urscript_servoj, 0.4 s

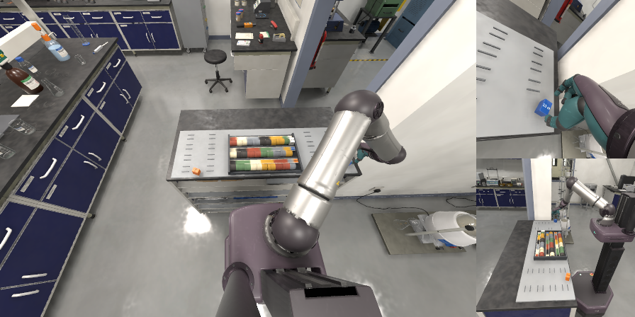R joints 34 63 -42 85 -82 -48 78, 420 -478 78, 0 0 -100, 92 -38 0, 31, tips 15 15 124, 15 79 125, 7 43 74, -10 40 66, -22 39 60. Torso joints 818. Base. Camera 10 149 798, 51 -2 -86, -4 -100 0
servoj([0.5943, 1.0918, -0.7259, 1.4885, -1.4352, -0.8454, 1.3592])
rq_move(172)
set_thumb([0.015, 0.015, 0.124])
set_index([0.015, 0.079, 0.125])
set_middle([0.007, 0.043, 0.074])
set_ring([-0.010, 0.040, 0.066])
set_little([-0.022, 0.039, 0.060])
set_torso([0.818])
set_base([0.000, 0.000, 0.0000])

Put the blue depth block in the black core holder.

servoj([0.5900, 1.1151, -0.7041, 1.5108, -1.3651, -0.7947, 1.3437])
rq_move(186)
set_thumb([0.015, 0.018, 0.124])
set_index([0.015, 0.076, 0.125])
set_middle([0.006, 0.043, 0.074])
set_little([-0.021, 0.039, 0.060])
